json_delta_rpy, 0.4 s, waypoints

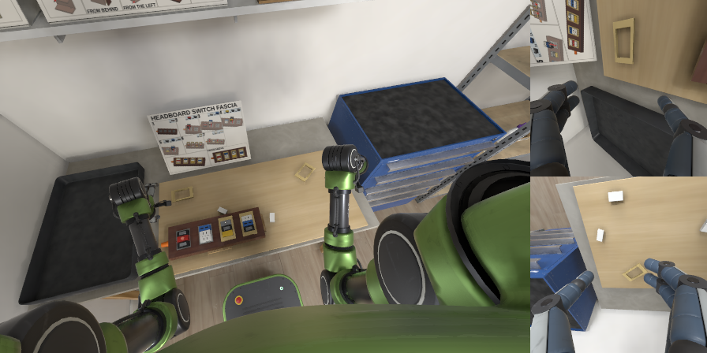R 411 -384 253, 18 -11 -98, 0 99 -11, 70, tips 0 -44 146, 12 43 147, -12 43 147. L 536 321 158, 60 7 -80, -80 11 -59, 112, tips 0 65 146, 12 -64 146, -12 -64 147. Base. Head -14 59. Camera 99 -16 922, 50 -12 -86, -24 -97 0

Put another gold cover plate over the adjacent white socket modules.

{"right": {"position": {"x": -64.8, "y": -73.8, "z": 32.4}, "rotation": {"roll": -1.6, "pitch": -1.3, "yaw": -13.7}, "thumb": {"thumb_x": 0.0, "thumb_y": -0.4, "thumb_z": -0.7}, "index": {"index_x": 0.0, "index_y": -0.1, "index_z": 0.1}, "middle": {"middle_x": 0.0, "middle_y": -0.8, "middle_z": -0.7}}, "left": {"position": {"x": 51.9, "y": -37.7, "z": -33.1}, "rotation": {"roll": 14.0, "pitch": 21.1, "yaw": -35.6}, "thumb": {"thumb_x": 0.0, "thumb_y": 0.3, "thumb_z": -0.1}, "index": {"index_x": 0.0, "index_y": -0.2, "index_z": 0.7}, "middle": {"middle_x": 0.0, "middle_y": -0.3, "middle_z": -0.1}}, "base": {"forward": 0.0, "left": -0.2, "turn_left": 0.0}, "head": {"pan": 0.2, "tilt": 0.0}}
